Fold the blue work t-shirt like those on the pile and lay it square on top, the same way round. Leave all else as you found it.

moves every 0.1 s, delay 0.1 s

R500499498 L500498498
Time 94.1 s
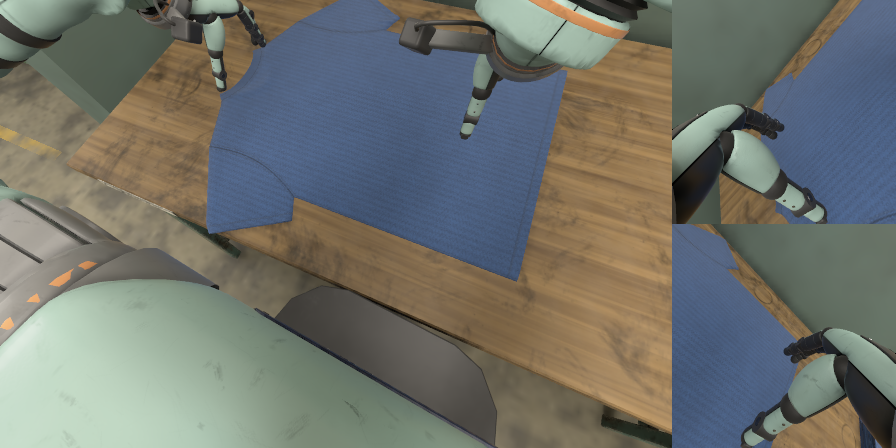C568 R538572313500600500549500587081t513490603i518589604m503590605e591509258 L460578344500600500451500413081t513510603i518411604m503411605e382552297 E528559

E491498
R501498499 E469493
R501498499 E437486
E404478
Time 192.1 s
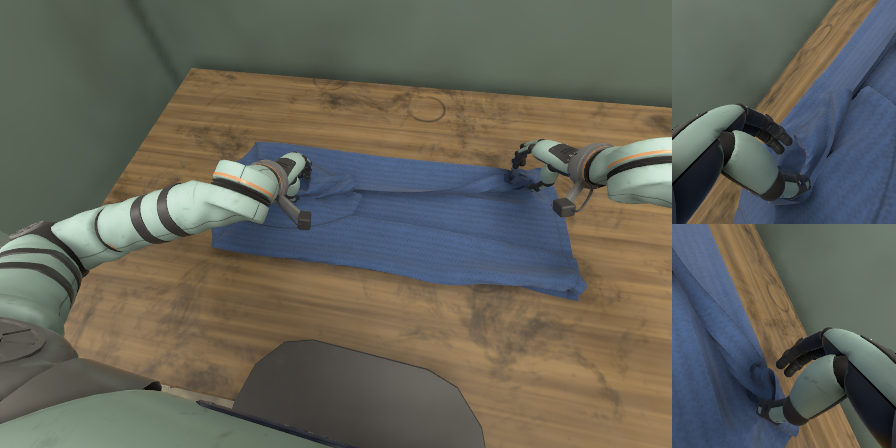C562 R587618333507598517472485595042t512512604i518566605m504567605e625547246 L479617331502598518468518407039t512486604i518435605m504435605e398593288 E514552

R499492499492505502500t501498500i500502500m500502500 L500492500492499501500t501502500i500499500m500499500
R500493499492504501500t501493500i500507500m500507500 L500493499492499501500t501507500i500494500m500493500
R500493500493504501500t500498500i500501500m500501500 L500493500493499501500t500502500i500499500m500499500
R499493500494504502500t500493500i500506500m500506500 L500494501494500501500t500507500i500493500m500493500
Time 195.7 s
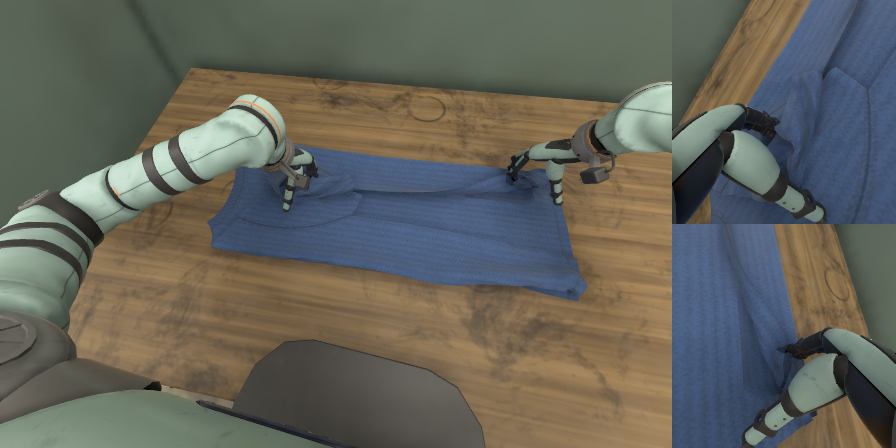C562 R590621327513597478452526584081t512490603i518588605m503590605e619542256 L479621330489597478455476414081t512510603i518411604m503411606e403587297 E514552

R506499490 L496499489498501502500
R507499490 L496498489
R507499490 L496497489498501501500
R507499490 L496498489498501501500
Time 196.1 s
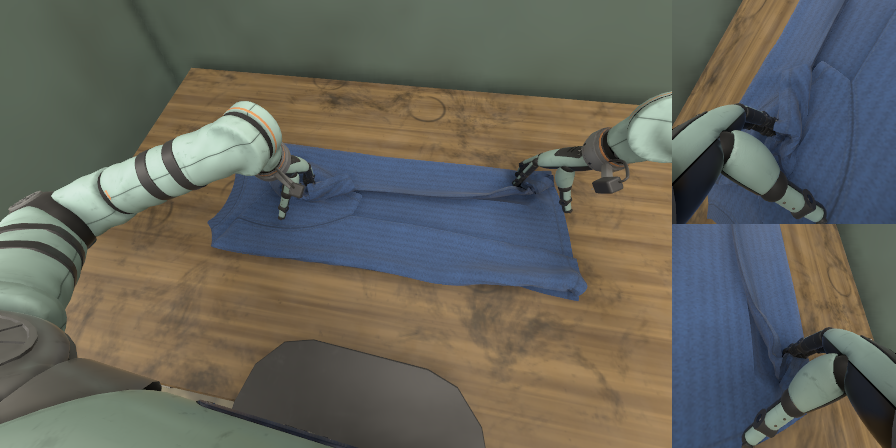C562 R593621323513597478452526584081t512490603i518588605m503590605e621542252 L477621325487596477455473415081t512510603i518411604m503411606e401587296 E514552

R506499489 L496498489498501501500
R507499489 L496497489498501501500
R507499490 L495497489498500501500
R506499490 L495498489497500501500
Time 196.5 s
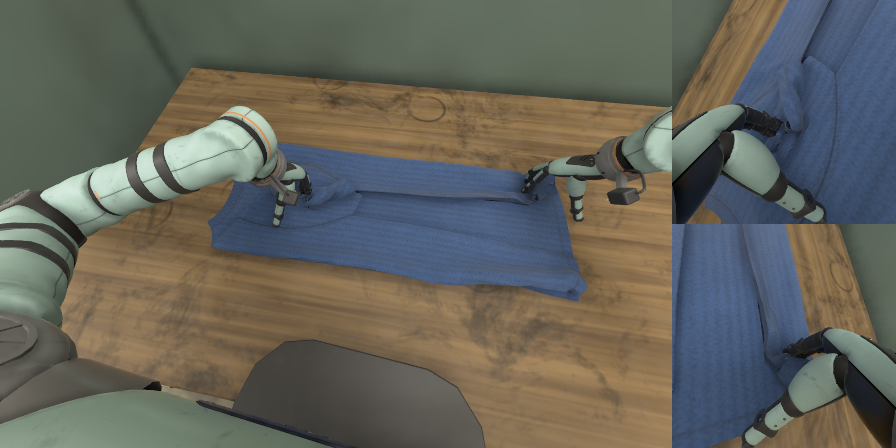C562 R596622319513597478452526584081t512490603i518588605m503590605e624541248 L475620321485596474454470416081t512510603i518411604m503411606e399585296 E514552

R506498490 L496498489497501501500
R507498490 L496497490498502501500
R506499491 L496497491498502501500
R504499494 L497498494498501501500
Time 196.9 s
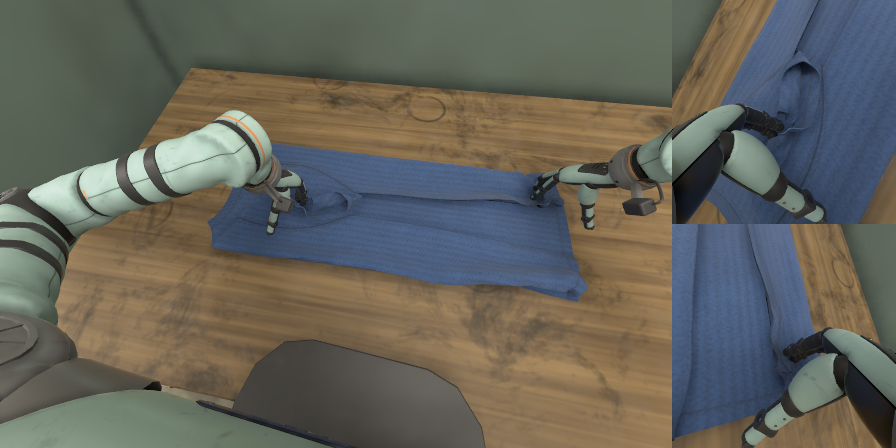C562 R599622315513597478452526584081t512490603i518588605m503590605e626541243 L473619316483594471453466418081t512510603i518411604m503411606e397583295 E514552

hold
R499498499
hold
hold
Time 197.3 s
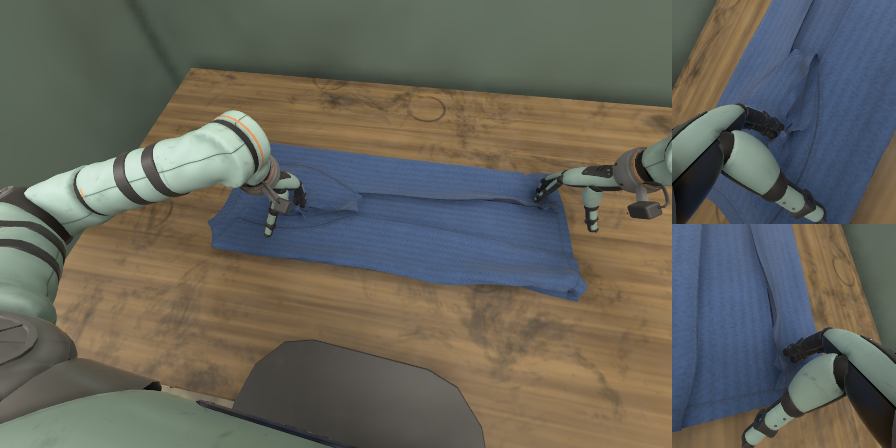C562 R599622314513597478452526584081t512490603i518588605m503590605e626540243 L473619316483594470453465419081t512510603i518411604m503411606e397583295 E514552

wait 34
R501499496 L499499497499500500500
R502499493 L497498494499501501500
R502499492 L496498493498501501500
R503499491 L496497493498501501500
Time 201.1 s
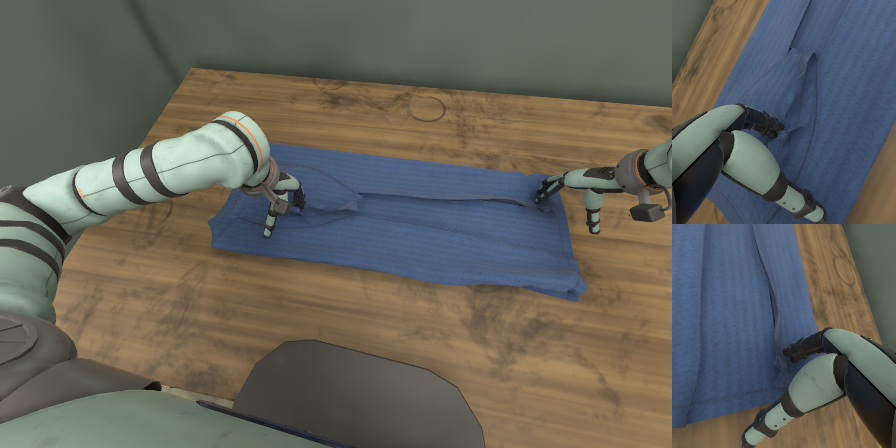C562 R600622313513597478452526584081t512490603i518588605m503590605e626540241 L472619315482593469453464419081t512510603i518411604m503411606e396582295 E514552

R503499491 L496497493498502502500e500500499
R503499491500500501500 L496498492497502502500e500500499
R503498490 L496498492497501501500
R503498489 L496497491497501501500
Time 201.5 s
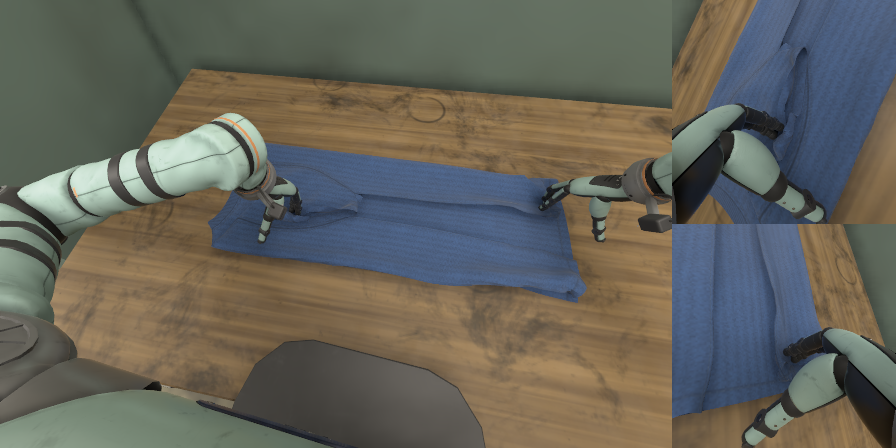C562 R601622309513597478452526584081t512490603i518588605m503590605e627540238 L470619312479592466452460422081t512510603i518411604m503411606e396582295 E514552

R504498488 L496497492498502502500
R504499488 L496497492497502502500
R504499488 L495497491497502502500
R504498488 L495498490497503502500
